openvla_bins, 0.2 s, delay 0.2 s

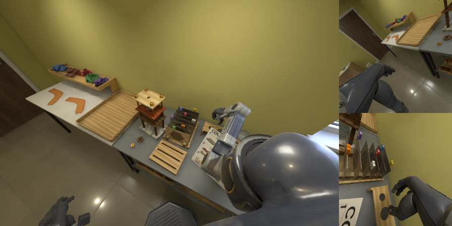R 338 53 799, 14 66 73, -32 -67 67, 34, tips 15 22 124, 24 71 125, 6 71 126, -10 40 66, -21 39 60. L -381 401 454, -9 62 78, 67 62 -42, 96, tips 15 12 123, 21 -106 124, 4 -106 125, -13 -107 122, -28 -104 102. Base. Head -26 46. Camera 860, 0 -70 -72

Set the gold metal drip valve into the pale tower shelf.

168 142 139 131 135 130 91 128 128 128 128 128 128 128 128 128 128 128 128 128 128 128 128 128 128 128 128 128 255 128 128 128 128 128 128 128 128 128 128 128 128 128 128 128 128 128 128 128 128
